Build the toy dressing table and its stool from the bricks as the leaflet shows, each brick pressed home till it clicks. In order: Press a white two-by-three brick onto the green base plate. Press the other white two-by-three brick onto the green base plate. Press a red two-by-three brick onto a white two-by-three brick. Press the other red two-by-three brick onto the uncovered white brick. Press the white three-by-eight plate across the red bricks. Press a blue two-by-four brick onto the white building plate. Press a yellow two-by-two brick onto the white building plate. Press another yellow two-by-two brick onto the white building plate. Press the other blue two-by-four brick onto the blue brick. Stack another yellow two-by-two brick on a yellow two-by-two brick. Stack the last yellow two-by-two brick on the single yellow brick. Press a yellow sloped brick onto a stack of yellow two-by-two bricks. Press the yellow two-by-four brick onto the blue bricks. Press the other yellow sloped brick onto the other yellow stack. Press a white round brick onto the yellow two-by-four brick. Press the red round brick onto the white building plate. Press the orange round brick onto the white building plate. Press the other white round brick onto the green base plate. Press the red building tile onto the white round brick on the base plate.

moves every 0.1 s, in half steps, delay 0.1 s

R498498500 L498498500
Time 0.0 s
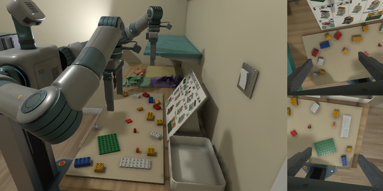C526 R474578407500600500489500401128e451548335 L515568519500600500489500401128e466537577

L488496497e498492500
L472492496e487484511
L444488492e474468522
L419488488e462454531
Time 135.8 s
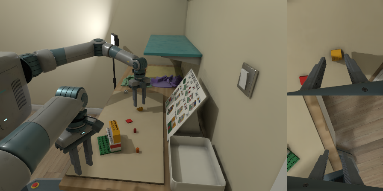C526 R451621363500600500445500416036e433558281 L495635505500600500583500556052e425553551

hold
hold
hold
hold
hold
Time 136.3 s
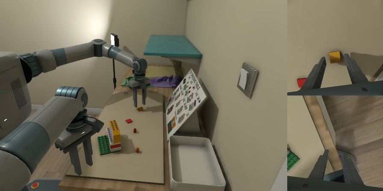C526 R451621363500600500445500416036e433558281 L496636506501600500583499556052e425554552

hold
L499496496
hold
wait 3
L500518500
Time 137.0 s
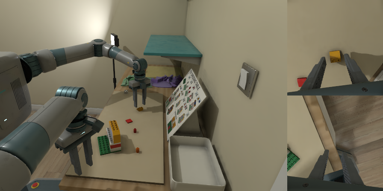C526 R451621363500600500445500416036e433558281 L496636505501600500583499556052e425554552

L500538498500500502500
L498544498
L498536498
L498520500
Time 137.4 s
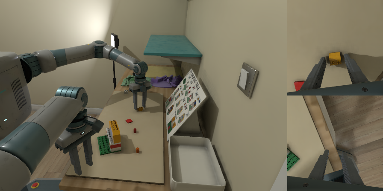C526 R451621363500600500445500416036e433558281 L496642505500600500583500556052e426556551

L498508500500500498460
L498502500500500498460
L498500500500500500460
L498500500500500500490
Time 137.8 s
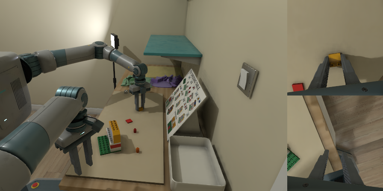C526 R451621363500600500445500416036e433558281 L496644505500600500583500556031e426557551

L498500500500500500490
L498500500500500500490
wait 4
L494482491500502500500
L486464477
L473444448500506500500
L459432419500508500500
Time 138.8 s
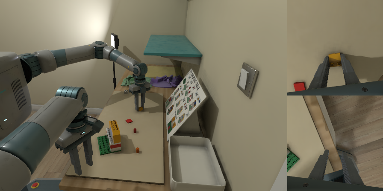C526 R451621363500600500445500416036e433558281 L495642504500600500583500556031e426557551

L447428394500512500500e519460477
L438428380500514500500e527456466
L435430371500514502500
L432434367500514502500
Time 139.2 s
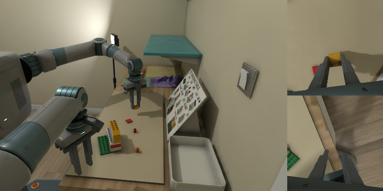C526 R451621363500600500445500416036e433558281 L487629486501600500587499550031e429549547

L430438366500514502500
L430440364500514502500
L428446364500516502500e549458424
L429452362498516502500e551460414
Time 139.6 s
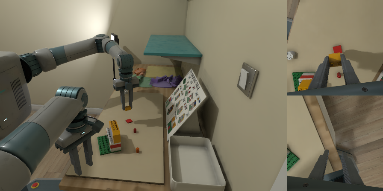C526 R451621363500600500445500416036e433558281 L478621467500600501590499544031e435544540

L432468369498514500500e550468410
L438486380498512500500e548482411
L453508414498510502500e536494431
L470522445e525508456
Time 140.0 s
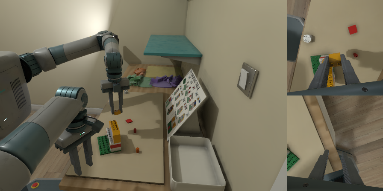C526 R451621363500600500445500416036e433558281 L466615442501600500594499535031e445537522

L485520475e514514478
L492512490
hold
L498500502500500498500
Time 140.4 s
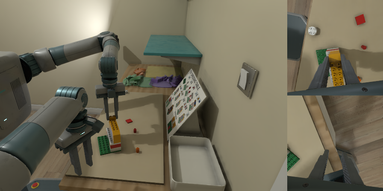C526 R451621363500600500445500416036e433558281 L463618437500600500594501533031e446539520

hold
hold
hold
hold
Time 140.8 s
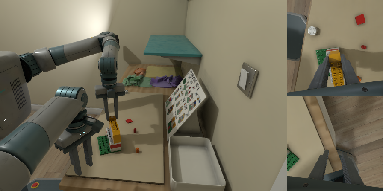C526 R451621363500600500445500416036e433558281 L463618437500600500594500533031e446538520

hold
L497500504
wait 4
L501502494
L502506488
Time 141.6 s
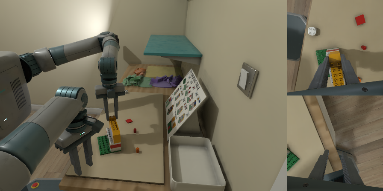C526 R451621363500600500445500416036e433558281 L463618438500600500594500533031e446539520

L502510488
L500510490
L499510496
L498510498
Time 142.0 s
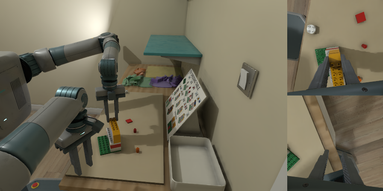C526 R451621363500600500445500416036e433558281 L464620436500600500594500533031e447539519

L498514500
L498516500
L498522502
L498524502
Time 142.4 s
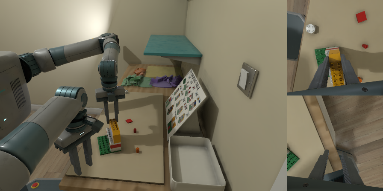C526 R451621363500600500445500416036e433558281 L464621436500600500594500533031e448541518

L498524502
hold
hold
L498512502
L498502502
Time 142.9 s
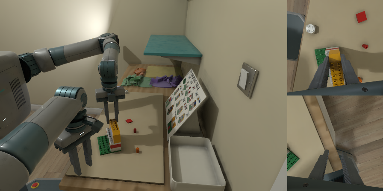C526 R451621363500600500445500416036e433558281 L464621436500600500594500533031e448541518

L498500502
L498500502500500500515
L498500502500500500513
hold
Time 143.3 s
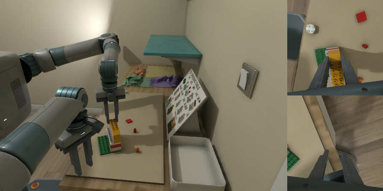C526 R451621363500600500445500416036e433558281 L464621436500600500594500533032e448541518

hold
hold
hold
L498494500
L498478500
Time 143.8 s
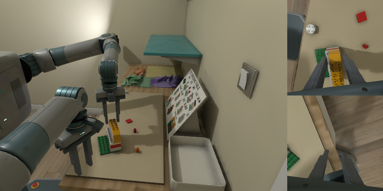C526 R451621363500600500445500416036e433558281 L464621436500600500594500533044e448541518

L495456503500502500500
L479430514500506500500
L456420530500514500500e471456535
L425446549500522500500e463470556
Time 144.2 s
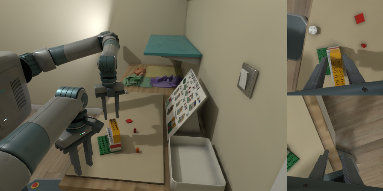C526 R451621363500600500445500416036e433558281 L462614437500600500595500532044e447538519

L404494565500528500508e460498568
L402554565500528502500e469532567
L413598559500526502500
L427618549500522502500
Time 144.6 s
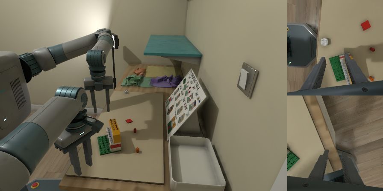C526 R451621363500600500445500416036e433558281 L447617447501600500599499516052e439538531

L440618537500518502500
L456596526
L475570514500506500500
L489540506
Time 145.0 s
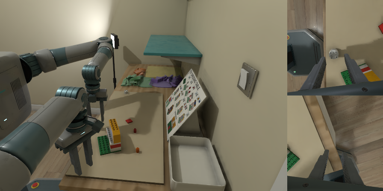C526 R451621363500600500445500416036e433558281 L439633452500600500600500508052e439548535

hold
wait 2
L498500500
hold
L498510500
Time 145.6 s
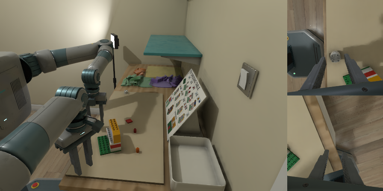C526 R451621363500600500445500416036e433558281 L438636453500600500600500507052e439552536

L500530500e505516495
L500542500500502500500
L498540500
L498528500
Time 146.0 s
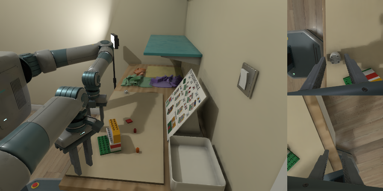C526 R451621363500600500445500416036e433558281 L439640452500600500600500507052e440554535

L498514500
L498506500500500500460
L498500500500500500460
L500498500500500500466
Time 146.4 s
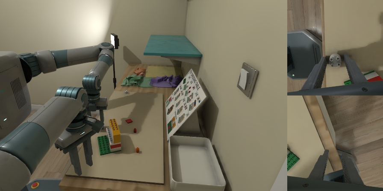C526 R451621363500600500445500416036e433558281 L439644452500600500600500506034e440556535

hold
hold
hold
L500482498
L503460494500498500500
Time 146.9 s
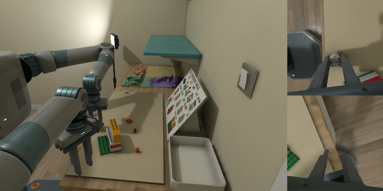C526 R451621363500600500445500416036e433558281 L439644452500600500600500506030e440556535

L510430488500496500500
L520406479500494500500e501434484
L528386471500492500500
L535374464500490500500
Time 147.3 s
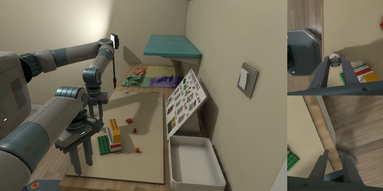C526 R451621363500600500445500416036e433558281 L442630449500600500600500509030e440547533

L543374455500488500500
L553386445500484500500
L570420430500480500500e528448426
L585456417500476500500
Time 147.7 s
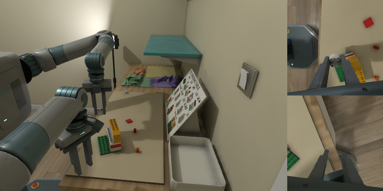C526 R451621363500600500445500416036e433558281 L449613443500600500599500516030e441537528

L588490413500476500500
L583510418500478498500
L563522437500482498500
L543522457499488496500
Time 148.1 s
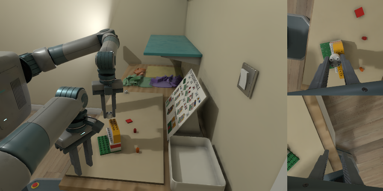C526 R451621363500600500445500416036e433558281 L463611429499600501596501529030e448534513

L522518480
L509510494498498498500
hold
hold
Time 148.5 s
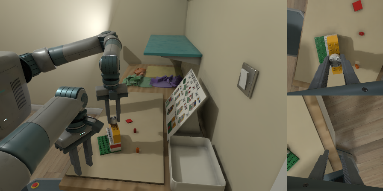C526 R451621363500600500445500416036e433558281 L468613425500600500594500533030e451536508

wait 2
L498504500
L496512499
L496516499
L498516500
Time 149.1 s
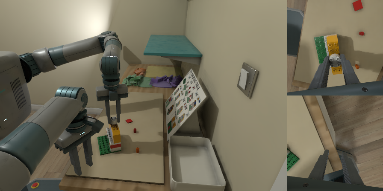C526 R451621363500600500445500416036e433558281 L468614425500600500594500533030e451537507

L498516500
L498518500
L498522500
L498526500
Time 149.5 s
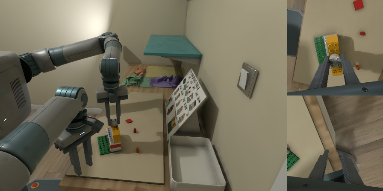C526 R451621363500600500445500416036e433558281 L468616425500600500594500533030e452538507

hold
L498524502
hold
hold
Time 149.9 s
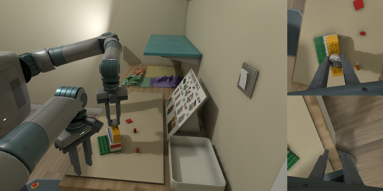C526 R451621363500600500445500416036e433558281 L468617425500600500594500533030e452539507

L498512502
L498502502
L498500502
L498500500500500500514
hold
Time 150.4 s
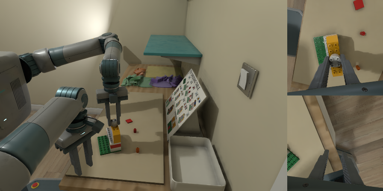C526 R451621363500600500445500416036e433558281 L468617425500600500594500533042e452539507

hold
hold
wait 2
L498494502
L498480502
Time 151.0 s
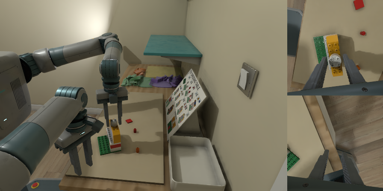C526 R451621363500600500445500416036e433558281 L468617424500600500594500533044e452538507

L501462504500502500500
L513440515500512500500e488468510
L529430530500526500500
L548440546500542500500
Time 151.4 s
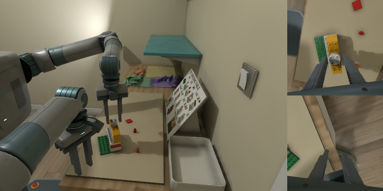C526 R451621363500600500445500416036e433558281 L468612425500600500595500531044e451536508

L562468559500554500491
L568518562500558500500
L564566559500554500500
L555604553500550500500
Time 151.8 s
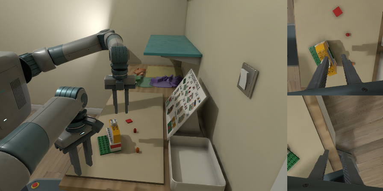C526 R451621363500600500445500416036e433558281 L478606433500600500600500505035e449535513

L550618548500544498500
L543618543500540498500
L536606535500532498500e504564511
L526584525500524498500e503546505
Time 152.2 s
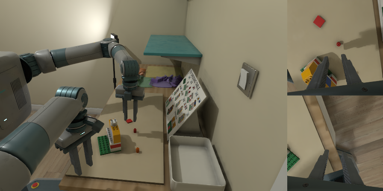C526 R451621363500600500445500416036e433558281 L487626442499600500597501476035e450551518

L515560515
L507534507
hold
L498504502500502500500
